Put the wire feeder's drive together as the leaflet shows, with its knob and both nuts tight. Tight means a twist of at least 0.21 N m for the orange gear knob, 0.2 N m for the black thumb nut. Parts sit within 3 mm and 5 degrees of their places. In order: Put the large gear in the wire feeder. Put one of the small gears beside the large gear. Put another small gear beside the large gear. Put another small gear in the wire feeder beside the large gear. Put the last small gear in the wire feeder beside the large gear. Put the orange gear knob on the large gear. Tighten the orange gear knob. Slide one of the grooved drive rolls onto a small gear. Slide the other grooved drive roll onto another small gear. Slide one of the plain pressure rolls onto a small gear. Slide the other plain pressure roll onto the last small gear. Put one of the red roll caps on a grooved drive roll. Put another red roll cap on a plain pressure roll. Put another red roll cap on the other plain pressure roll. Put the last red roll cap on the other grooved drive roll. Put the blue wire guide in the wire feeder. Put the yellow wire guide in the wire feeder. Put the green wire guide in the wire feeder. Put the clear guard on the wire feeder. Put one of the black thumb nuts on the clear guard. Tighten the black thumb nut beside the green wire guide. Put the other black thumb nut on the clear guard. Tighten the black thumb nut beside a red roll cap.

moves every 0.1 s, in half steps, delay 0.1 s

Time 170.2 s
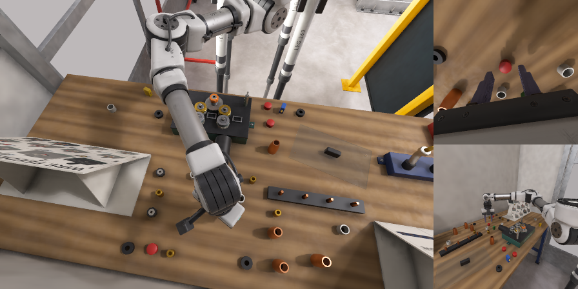C563 R500648273500600501422500562047e469581358

R500530500
R500516500
hold
hold
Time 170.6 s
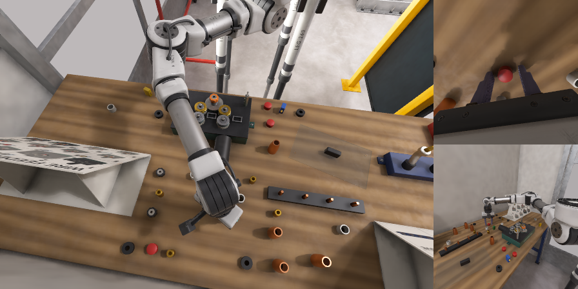C563 R500653273500600500421500562047e469583358

R498500500500502500469
hold
R500500500500500500500
hold
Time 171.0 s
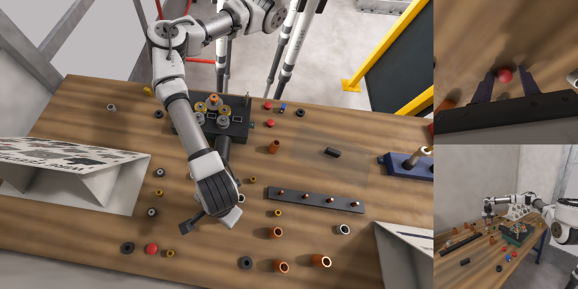C563 R500653273500600500422500563046e469583358

hold
hold
hold
hold
R500470502
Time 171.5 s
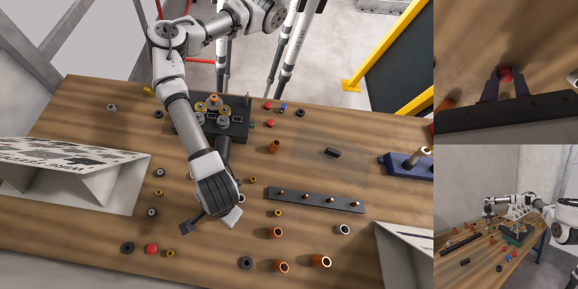C563 R500653273500600500422500562026e469583358

R498440510
R491430538
R486438570500502500500
R483454593502504500500
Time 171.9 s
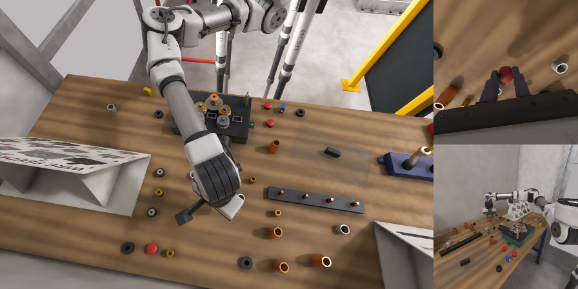C563 R499641279500600499422500563026e467578362

R481468603502504500500
R479478605
R481480607502504498500e463486595
R481480609
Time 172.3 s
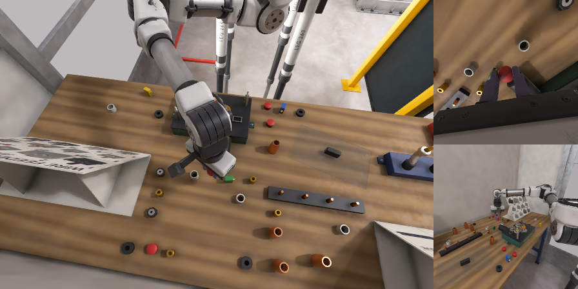C563 R494634303500600499424500565026e456570386

R479480609502504500500
R479480609
R481480607502502500500
R481480607502504500500
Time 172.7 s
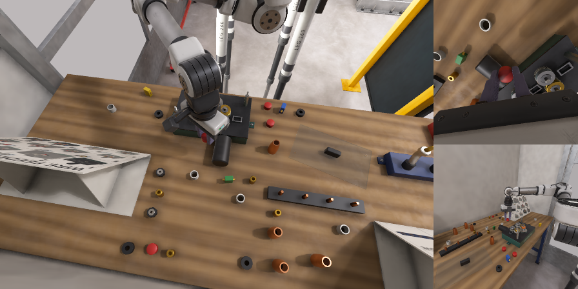C563 R490630324500600499425500567026e453567403

R479480607
R479486605502502498500
R483496595502504498500
R488516564
